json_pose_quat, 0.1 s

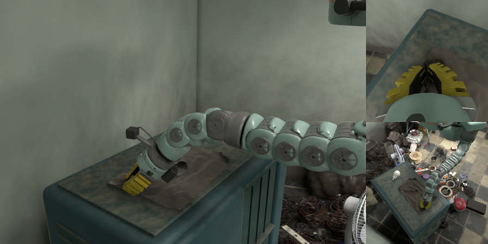R 655 -485 21, 56 -41 -72, -49 -86 11, 4. Camera 867 180 427, -44 -83 -34, -88 47 0
{"arm": {"position": [0.655, -0.485, 0.021], "rotation": [0.144, 0.902, -0.218, 0.343], "gripper": 0.004}}

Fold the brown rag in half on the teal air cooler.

{"arm": {"position": [0.657, -0.483, 0.024], "rotation": [0.143, 0.902, -0.218, 0.343], "gripper": 0.000}}
